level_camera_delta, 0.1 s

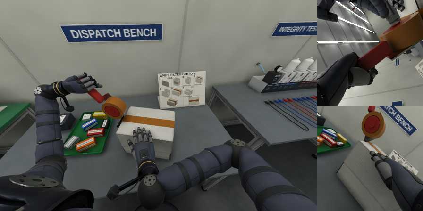R -82 488 220, -12 92 38, -25 -40 88, 30, tips 56 104 75, 27 144 97, 5 154 102, -17 145 97, -40 123 86. L -278 243 451, 68 -6 73, -71 24 67, 0, tips 36 -61 104, 20 -35 73, 6 -34 71, -9 -30 67, -21 -30 65. Base. Head 16 42. Camera 1413, 0 67 75, 100 0 0

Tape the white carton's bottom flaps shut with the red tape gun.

R501511499493499497485t500500500i500495505m501486513r501497503 L459493508498500493500t499496498i501489482m499489485r498490482l499489481 E499500
